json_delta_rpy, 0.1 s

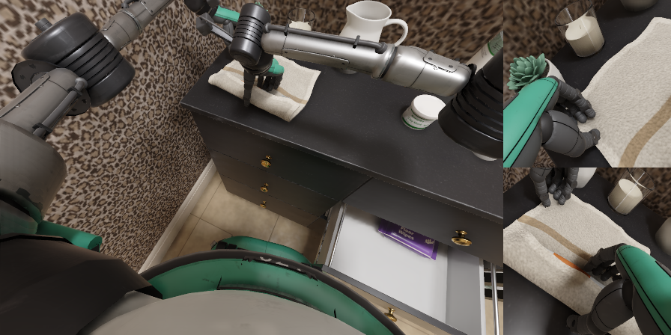R 534 122 873, -4 16 -99, 96 -25 -9, 69, tips 15 6 124, 21 88 125, 4 92 125, -13 89 122, -27 90 109. L 696 206 868, -13 -16 -98, -75 66 0, 16, tips 15 -31 124, 21 -62 126, 4 -63 125, -12 -63 122, -27 -65 109. Base. Head 14 55. Camera 131 17 1249, 42 14 -89, 24 -97 -4

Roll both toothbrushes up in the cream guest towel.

{"right": {"position": {"x": 0.4, "y": -0.1, "z": -1.3}, "rotation": {"roll": -0.6, "pitch": -1.7, "yaw": -0.3}, "middle": {"middle_x": -1.0, "middle_y": -0.4, "middle_z": 0.0}}, "left": {"grip": 0.19}}
